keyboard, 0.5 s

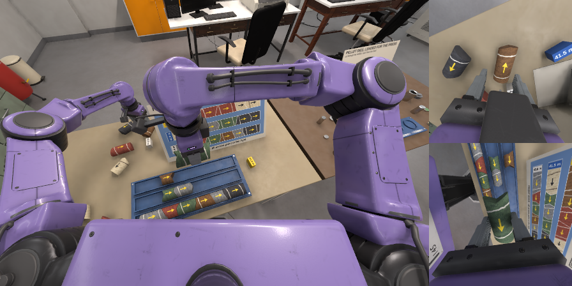R -59 353 182, 0 100 0, -30 0 95, 45. L -394 619 499, 0 100 0, 98 0 -22, 58. Base. Head 0 59. Camera 696, 0 86 52, 100 0 0

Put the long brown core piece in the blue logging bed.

R> d1 f48 x12 L> d3 r1 w1
